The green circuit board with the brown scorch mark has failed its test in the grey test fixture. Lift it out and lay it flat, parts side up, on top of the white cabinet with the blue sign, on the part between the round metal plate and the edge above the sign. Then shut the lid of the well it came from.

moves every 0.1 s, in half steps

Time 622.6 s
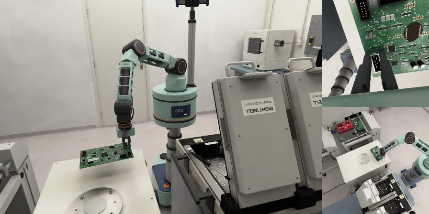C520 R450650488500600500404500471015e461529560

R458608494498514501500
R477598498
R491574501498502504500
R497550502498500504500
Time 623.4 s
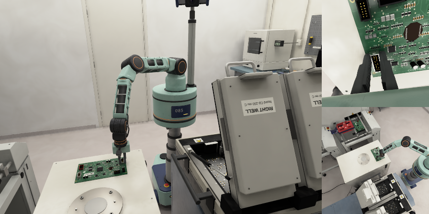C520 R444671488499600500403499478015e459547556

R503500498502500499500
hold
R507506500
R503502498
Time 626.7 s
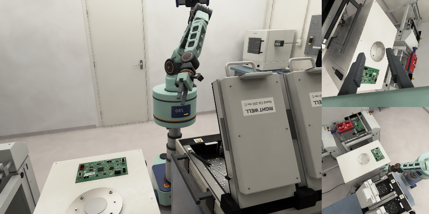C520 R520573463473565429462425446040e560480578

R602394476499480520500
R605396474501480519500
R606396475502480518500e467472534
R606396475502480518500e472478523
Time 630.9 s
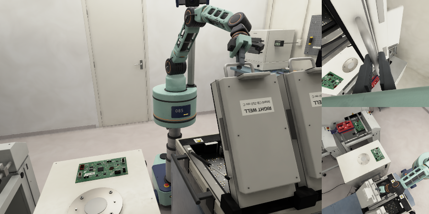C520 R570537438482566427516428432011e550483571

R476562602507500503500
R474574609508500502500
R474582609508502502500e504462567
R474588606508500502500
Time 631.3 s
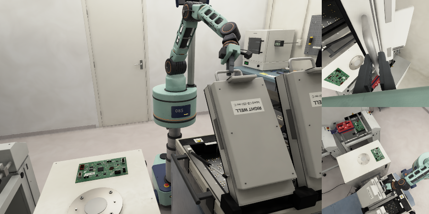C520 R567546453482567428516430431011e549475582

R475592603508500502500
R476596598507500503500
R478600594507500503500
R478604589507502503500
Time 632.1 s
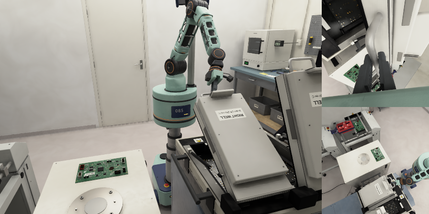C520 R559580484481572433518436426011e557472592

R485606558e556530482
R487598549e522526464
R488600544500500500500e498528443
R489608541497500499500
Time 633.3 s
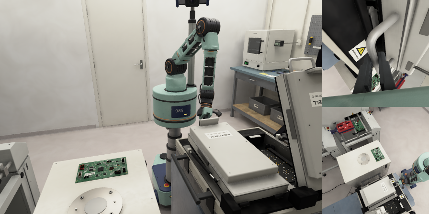C520 R555634502481570431517433428011e567499561

R498530504
R498522501
R498518501500502500500
R498512501
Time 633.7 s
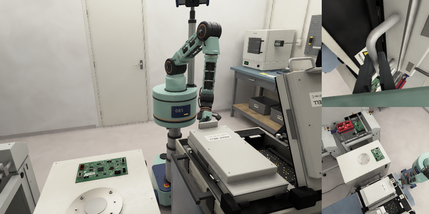C520 R555639502481570431517433428011e568503557

R498508501
hold
R498504501500500500500
hold
hold
hold
R500500500
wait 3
R500500500500500500517
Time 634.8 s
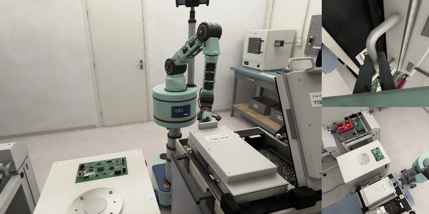C520 R555639502481569430517433428011e568504557

hold
hold
hold
R499496503
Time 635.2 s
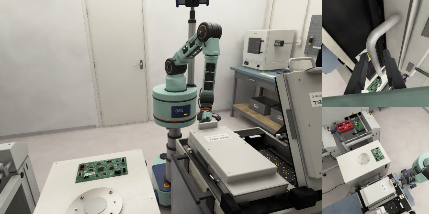C520 R555639502481569430517433428028e568504557

R502488513
R505474526500500500540
R511446546502500499540
R515418559506500498539
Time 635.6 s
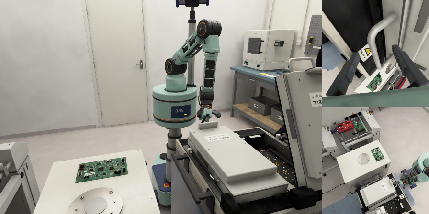C520 R556634507481570431517433428076e568500560

R518394567509500496500
R517384565512500497500
R514400553512500497500
R508424538
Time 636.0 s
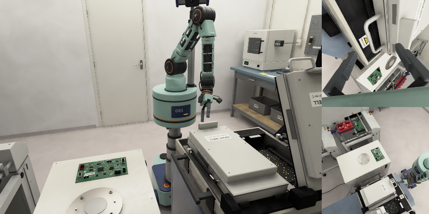C520 R559618516483574435516437424080e563482578

R505456523506500498500
hold
hold
hold
hold
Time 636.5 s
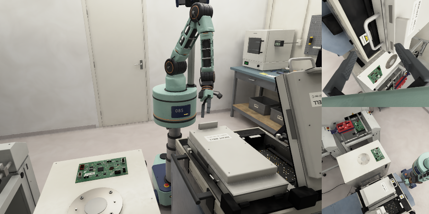C520 R560613519483576437515438423080e561477584

hold
hold
hold
hold
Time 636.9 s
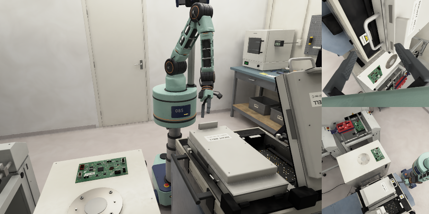C520 R560613519483575437515438423080e561477584

hold
hold
hold
hold
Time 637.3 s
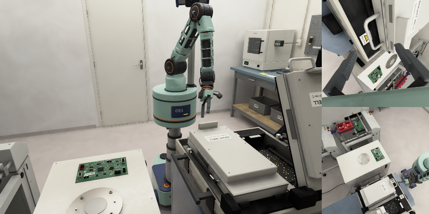C520 R560613519483575437515438423080e561477584

hold
hold
hold
hold
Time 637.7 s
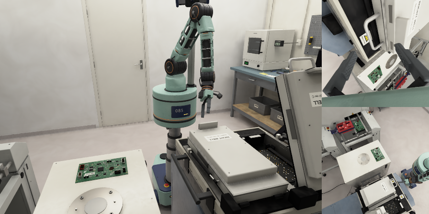C520 R560613519483575437515438423080e561477584

done
